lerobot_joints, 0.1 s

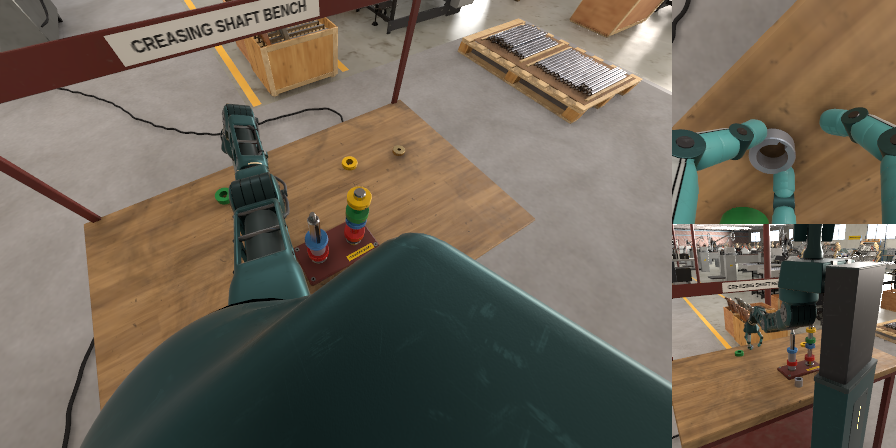R joints 31 61 34 21 -60 146, 645 -303 18, 0 0 -100, -100 4 0, 48, tips 0 -24 152, 35 20 153, -27 16 154. Torso joints 566. Base. Camera 71 -51 643, 31 -38 -87, -78 -63 0
{"j1.pos": 31.2, "j2.pos": 60.6, "j3.pos": 33.9, "j4.pos": 20.8, "j5.pos": -60.0, "j6.pos": 146.2, "grip.pos": 32, "thumb_x.pos": 0.0, "thumb_y.pos": -24.3, "thumb_z.pos": 151.7, "index_x.pos": 35.2, "index_y.pos": 20.3, "index_z.pos": 152.9, "middle_x.pos": -27.4, "middle_y.pos": 15.8, "middle_z.pos": 153.9, "t1.pos": 566.0, "forward.pos": 0.0, "left.pos": 0.0, "turn_left.pos": 0.0}

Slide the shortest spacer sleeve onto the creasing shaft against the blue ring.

{"j1.pos": 30.8, "j2.pos": 58.5, "j3.pos": 41.2, "j4.pos": 22.2, "j5.pos": -64.1, "j6.pos": 143.6, "grip.pos": 22, "thumb_x.pos": 0.0, "thumb_y.pos": -14.3, "thumb_z.pos": 147.8, "index_x.pos": 35.5, "index_y.pos": 20.4, "index_z.pos": 152.9, "middle_x.pos": -13.6, "middle_y.pos": 8.1, "middle_z.pos": 149.3, "t1.pos": 565.9, "forward.pos": 0.0, "left.pos": 0.0, "turn_left.pos": 0.0}
